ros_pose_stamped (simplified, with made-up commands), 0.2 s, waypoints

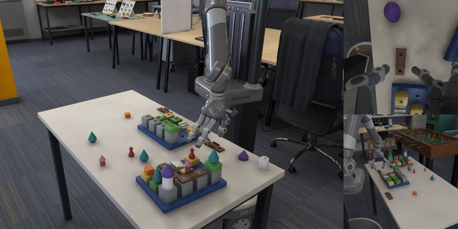R 277 391 58, 0 0 -100, 95 32 0, 57, tips 0 -41 176, 30 124 157, 0 39 178, -30 123 159. Base. Camera 854 1399 684, -32 -85 -42, -94 35 0
pose: {position: {x: 0.2772, y: 0.3909, z: 0.0580}, orientation: {x: 0.584, y: 0.812, z: 0.000, w: 0.001}}
gripper: {position: 0.0574}
thumb: {thumb_x: 0.0000, thumb_y: -0.0414, thumb_z: 0.1757}
index: {index_x: 0.0303, index_y: 0.1242, index_z: 0.1571}
middle: {middle_x: 0.0000, middle_y: 0.0393, middle_z: 0.1784}
ring: {ring_x: -0.0303, ring_y: 0.1227, ring_z: 0.1588}
base: {forward: 0.0000, left: 0.0000, turn_left: 0.000}

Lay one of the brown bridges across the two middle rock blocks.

pose: {position: {x: 0.2771, y: 0.3904, z: 0.0546}, orientation: {x: 0.585, y: 0.811, z: 0.001, w: 0.001}}
gripper: {position: 0.0580}
thumb: {thumb_x: 0.0000, thumb_y: -0.0412, thumb_z: 0.1758}
index: {index_x: 0.0303, index_y: 0.1245, index_z: 0.1569}
middle: {middle_x: 0.0000, middle_y: 0.0402, middle_z: 0.1783}
ring: {ring_x: -0.0303, ring_y: 0.1251, ring_z: 0.1565}
base: {forward: 0.0002, left: 0.0000, turn_left: 0.000}
